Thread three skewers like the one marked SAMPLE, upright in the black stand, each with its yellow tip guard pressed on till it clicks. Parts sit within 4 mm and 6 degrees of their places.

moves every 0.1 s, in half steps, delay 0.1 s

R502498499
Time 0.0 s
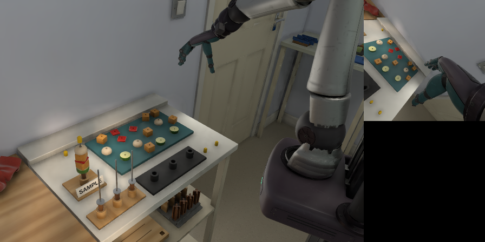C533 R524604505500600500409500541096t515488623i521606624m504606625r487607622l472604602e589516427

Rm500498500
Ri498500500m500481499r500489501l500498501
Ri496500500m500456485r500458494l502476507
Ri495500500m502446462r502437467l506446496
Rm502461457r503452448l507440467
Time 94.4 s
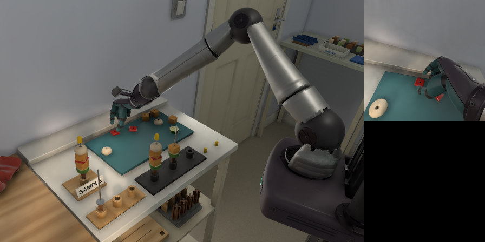C533 R454663492474595483445500584023t515521624i515573625m506543574r490540566l479539559e552557473

R499514498
R499522498
R499526498500502500500
R502524499
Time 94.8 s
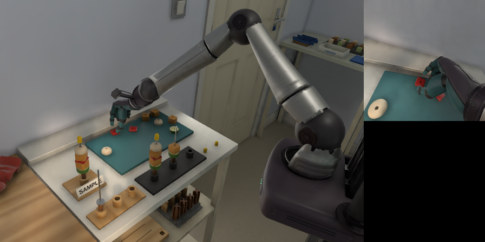C533 R454665492474595483445500584023t515521624i515573625m506543574r490540566l479539559e551558473

R502516499t500504500i500495500
R502508499
R502504499t500504500i500494500
Rt500503500i500494500
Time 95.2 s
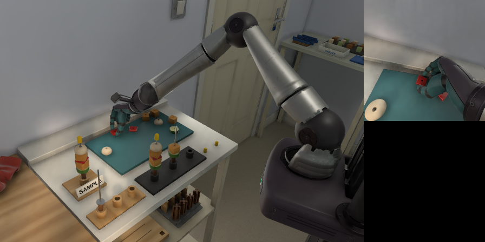C533 R454669492474595483446500584018t515523624i515570626m506543574r490540566l479539559e550560474

Rt499503500i500494500
Rt500501500i500499499
Ri501497499m500500499
Rr500501499l500500499
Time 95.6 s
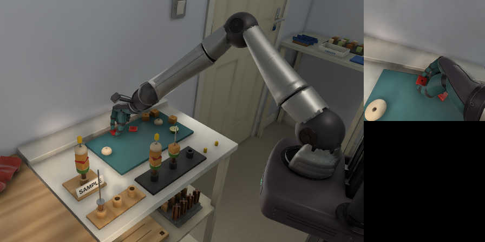C533 R454669492474595483446500584016t515524624i515567626m506543574r490540566l479539559e550561474

Rm500500498r500501498
Rl500500499
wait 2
R503496498
R503488498
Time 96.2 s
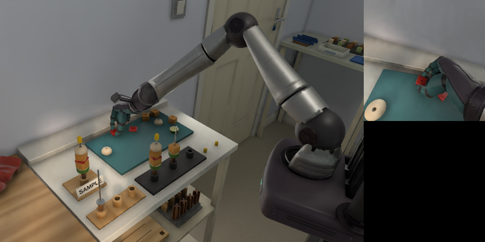C533 R454669492474595483446500584016t516524624i516566625m506543572r490541564l479539558e550561474

R502474499
R503462498
R520448487500498500500
R541440475
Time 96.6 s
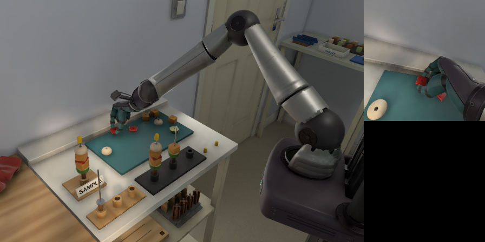C533 R454665492474595483446500584016t515523624i516566625m506543572r490541564l479539558e551558473

R564430462500496500500
R579428452500494500500e567418472
R590426443500492500500e577414464
R598426440500492500500e583414454
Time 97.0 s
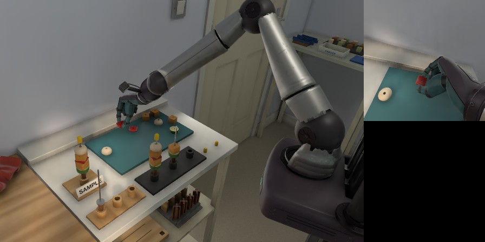C533 R463654486474595483444500583016t515523624i516566625m506543572r490541564l479539558e559546469

R602428436499492498500
R604430435499492498500
R606432433499492498500
R606434433499492498500
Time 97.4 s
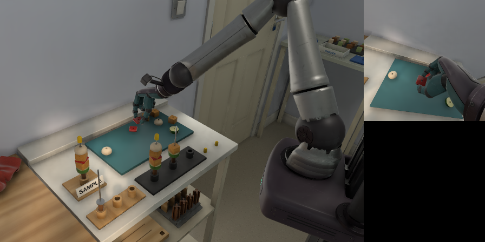C533 R480642476475595482441500580016t515523624i516566625m506543572r490541564l479539558e574531459

R601440437500492500500
R593444441500492500500
R580456449
R563466460497496500500
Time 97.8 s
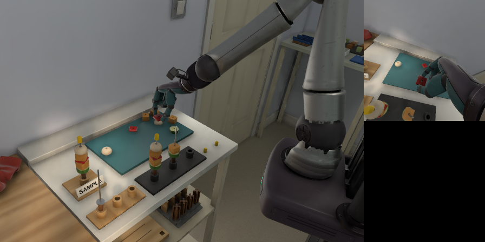C533 R497631465476595481437500578016t515523624i516566625m506543572r490541564l479539558e588519439

R549476468497496500500
R543482473
R537486476500496500500
R529490479
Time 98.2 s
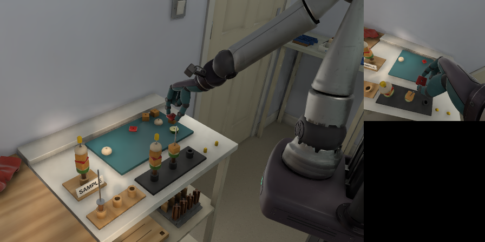C533 R507625459476595480436500577016t515523624i516566625m506543572r490541564l479539558e598516429

R517496486
R508498494
hold
hold
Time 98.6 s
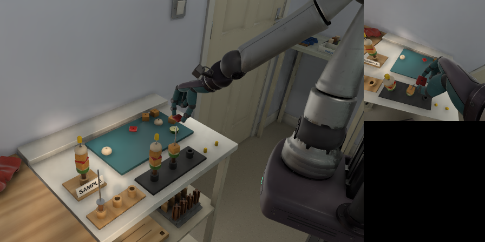C533 R510624456476595480435500576016t515523624i516566625m506543572r490541564l479539558e602515425

hold
hold
Re496498495
Re493498488
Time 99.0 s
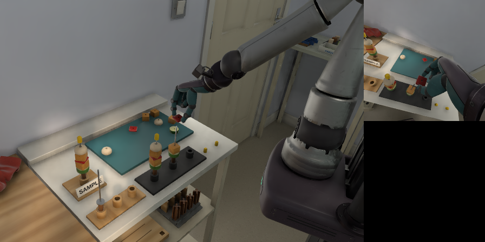C533 R510624456476595480435500576016t515523624i516566625m506543572r490541564l479539558e602515425

Re490498485
Re490498485
Re492498486
Re492498486
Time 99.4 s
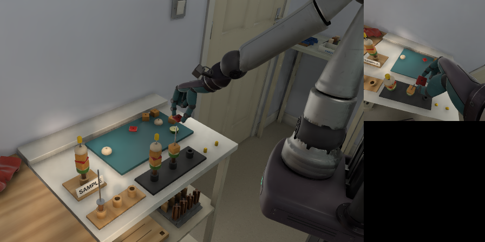C533 R510624456476595480435500576016t515523624i516566625m506543572r490541564l479539558e601515423

hold
Re493500488
hold
Re493500488
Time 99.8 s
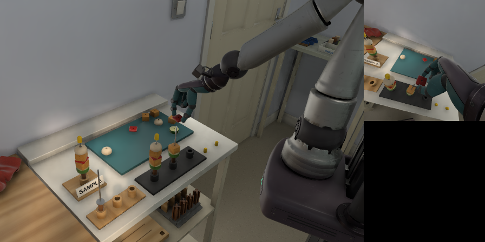C533 R510624456476595480435500576016t515523624i516566625m506543572r490541564l479539558e600514421

hold
Re494498489
hold
Re493500488
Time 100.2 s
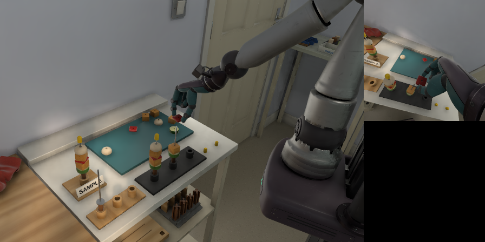C533 R510624456476595480435500576016t515523624i516566625m506543572r490541564l479539558e599514420

hold
hold
Re494500492
hold
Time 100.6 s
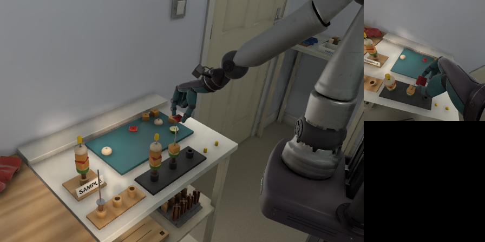C533 R510624456476595480435500576016t515523624i516566625m506543572r490541564l479539558e598514418

hold
R501500492
R499502483
R496504475
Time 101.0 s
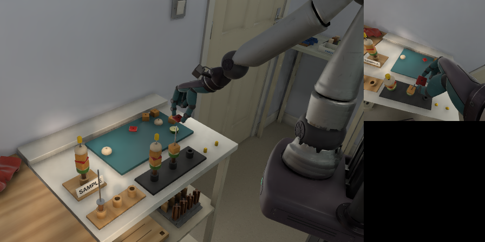C533 R510624455476595480435500576016t515523624i516566625m506543572r490541564l479539558e597514417

R496506475
R496510483
R500514490
R499522496
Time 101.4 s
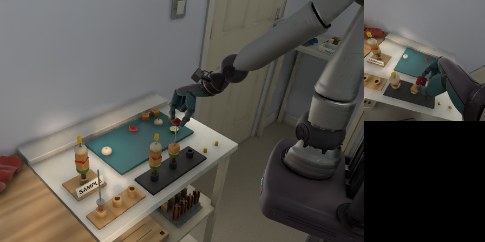C533 R509626451476595479434500575016t515523624i516566625m506543572r490541564l479539558e596514416

R500530497e468502508
R502544499e449504510
R502558499e433506513
R503572500e416512523
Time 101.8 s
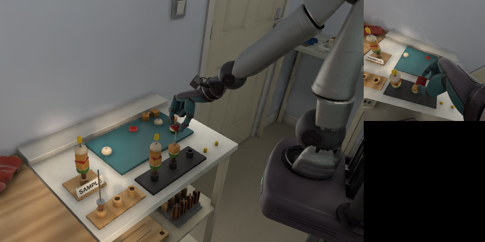C533 R509632451476595479435500576016t515523624i516566625m506543572r490541564l479539558e590515419

R502574503e413516529
R502562503
R503548500m500500499l500500499
R503530500t500501500i500499500m500500499l500500499
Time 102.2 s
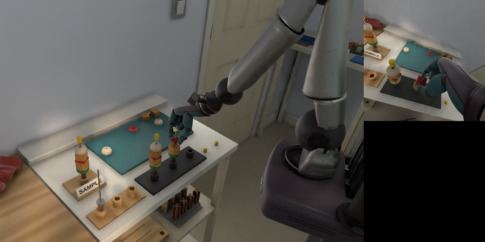C533 R509643451477595479435500576016t515523624i516566625m506543572r490541564l479539558e579517422

R503518500t500499500i500501500m500500501l500500501
R503508500500500500500t500497500i500503500m500500501l500500501
Rt500494500i500506500
Rt500496500i500507500
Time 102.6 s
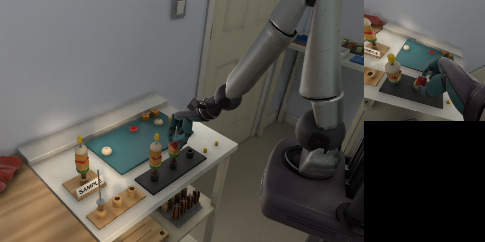C533 R509646451477595480435500576020t515521624i516568626m507543572r490541564l478539558e573518425

Rt500499500m500500501r500500501
Rt500501500r500500502l501500501
R502496503m500500501
R507488512m500500501
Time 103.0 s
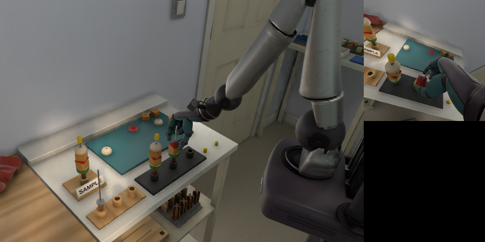C533 R509646451477595480435500576025t515519624i516574626m507543573r490541565l479539559e573518425

R511480527500498500500
R508478552i499500500
R502486576500496500500r500499500
R490498600
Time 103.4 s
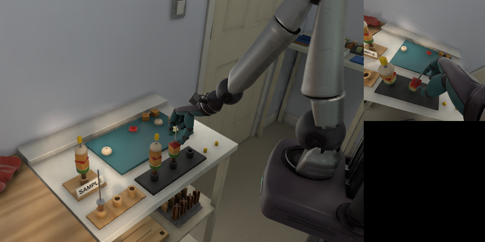C533 R510644456477595479434500575025t515519624i515574626m507543574r490541566l479539559e577518426

R482510615500496500500
R472518625
R467524629501496502500
R464528631501496502500
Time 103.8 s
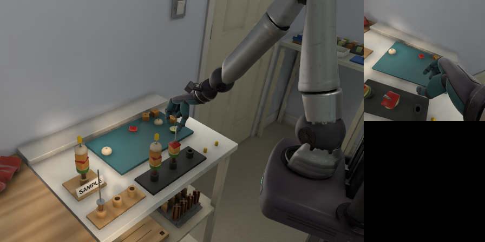C533 R506646476478595479432501574025t515519624i515574626m507543574r490540566l479539559e578521442

R463532630501496502500
R459534628500496500500
R458536626
R458534626501496502500
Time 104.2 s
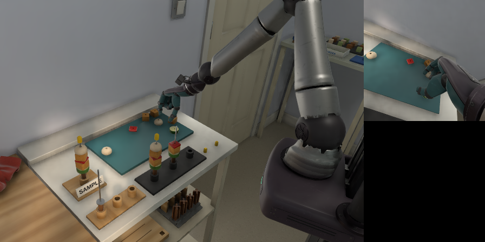C533 R499652498479595478430501571025t515519624i515574626m507543574r490540566l479539559e583533466

R459534622
R462532612
R466530599501498502500e525618572
R475524574
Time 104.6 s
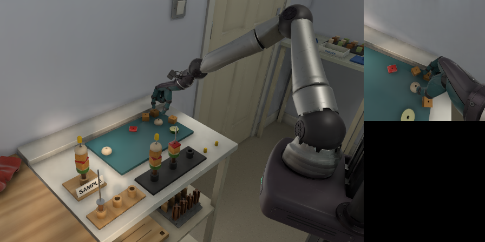C533 R492658519479595478429501570025t515519624i515574626m507543574r490540566l479539559e591555487

R483516549
R491506527
hold
hold
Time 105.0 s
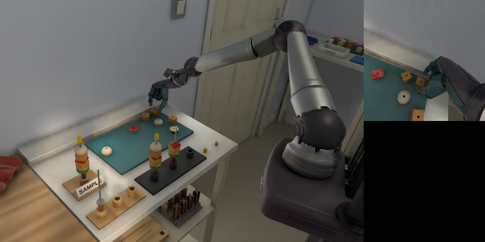C533 R489661528479595478428500570025t515519624i515574626m507543574r490540566l479539559e593568494

hold
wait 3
R501498494
hold
hold
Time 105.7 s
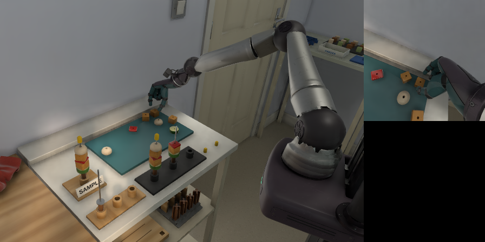C533 R489661528479595478428500570025t515519624i515574626m507543574r490540566l479539559e593568494

hold
R502506499
R502516499500498500500
R502528499
R502534499t500505500i500494500
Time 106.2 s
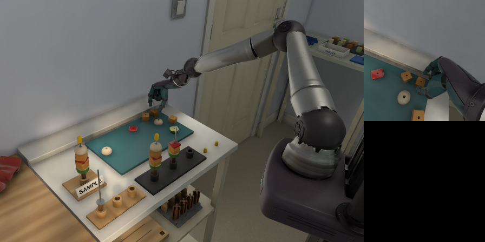C533 R489662528479595478428500570025t515519624i515574626m507543574r490540566l479539559e593568494

R502530499
R500522497t499505500i500494500
R500512497t499505500i500494500
Rt500504500i500494500
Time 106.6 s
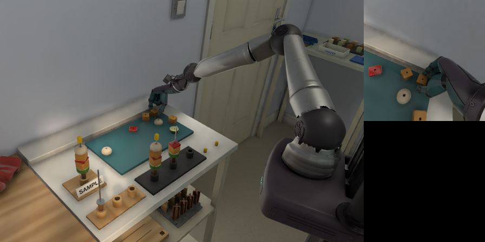C533 R489667528479595478428500569017t515524624i515568626m507543574r490540566l479539559e592571495

Rt501500500i500498500
Rt501504499i501495499
Rt501509498i502491497m500500497r500501498l500500498
R500498497t501512497i502488496r500500497
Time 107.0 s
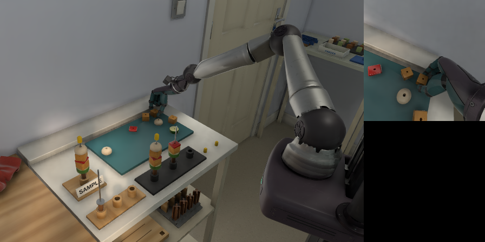C533 R489668528479595478428500569014t515525625i515566626m507543574r490540566l479539559e591572495

R500492497t500512497m500500497r500500497l501500497
R500484497t500513497m500500497r500500497
R502472499m500500497r500500497l501500498
R503460495t501512497m500500497r500500497l500500498
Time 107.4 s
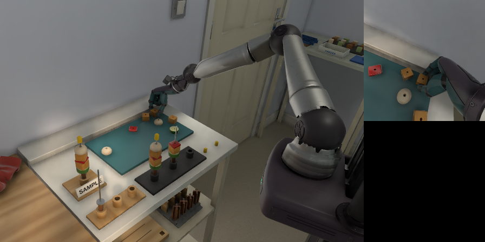C533 R489667528479595478428500569013t515527624i516565625m507544570r490540562l479540556e591571495

R509448470
R517438441m500500497r500501497l500500498
R527432412
R533430394i501488497m500500497l500501498e512390434
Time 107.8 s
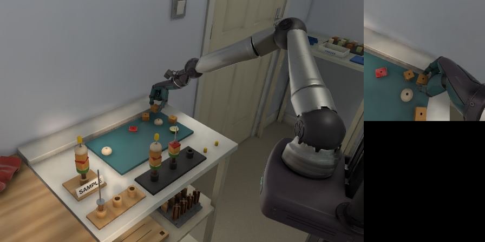C533 R490659524479595478428500569013t515527624i516565625m507544567r491540559l479540554e593563492

R536430384m500501498r499501498e509388421
R537434380e503390411
R536436379e500394400
R537438376m500501499r500502499l500501499e502402393
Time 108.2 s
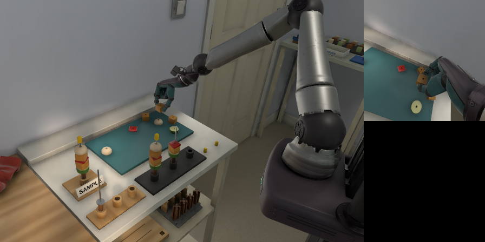C533 R496647505478595478428500569013t515527624i515565625m507544564r490541557l479541552e594543478

R537440376e509414390
R537440376e518426388
R537442376e529436389
R535442377e541446391
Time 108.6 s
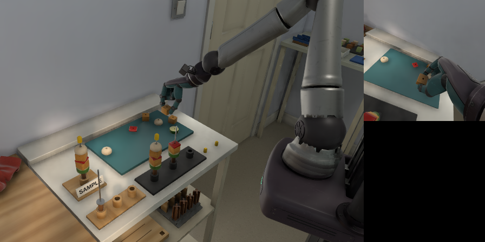C533 R502637484478595478428500569013t515527624i515565625m507545563r490543556l478542551e594527458

R536444382497498500500e548458397
R532450390e552468402
R527462412e544480421
R518474437e533488445
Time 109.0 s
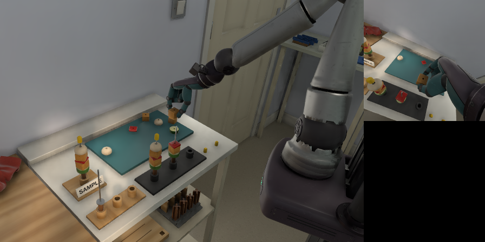C533 R508627464478595478428500569013t515527624i515565625m507545563r490543556l478542551e602518438

R511484466e520496474
Re512498493
hold
hold
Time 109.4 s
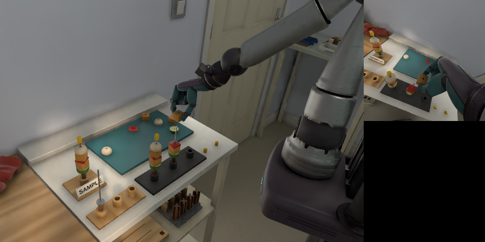C533 R510623456479595477428500569013t515527624i515565625m507545563r490543556l478542551e605516431

hold
hold
hold
R501500502
hold
